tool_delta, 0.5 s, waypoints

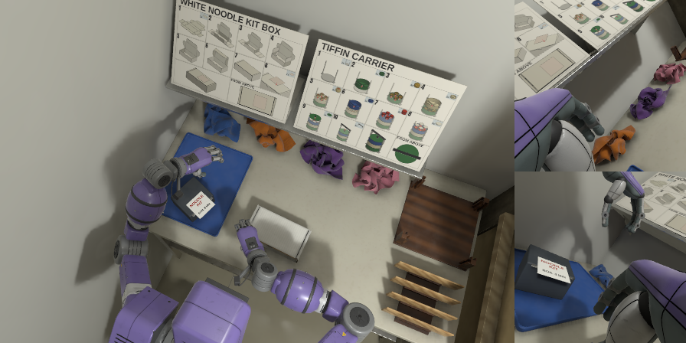R -61 1404 354, -18 91 37, -26 -40 88, 37, tips 15 21 125, 21 73 125, 4 73 125, -12 73 121. L -161 1281 559, 27 94 21, -75 34 -56, 60, tips 15 -10 124, 21 -85 126, 4 -85 125, -13 -85 122. Base. Camera 2332, 0 92 39, 100 1 0

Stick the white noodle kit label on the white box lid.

R568536510467522453499t501500500i500500501m500500500 L500500501500500500501t500500500i501501500m500500500r500500500 B500500500
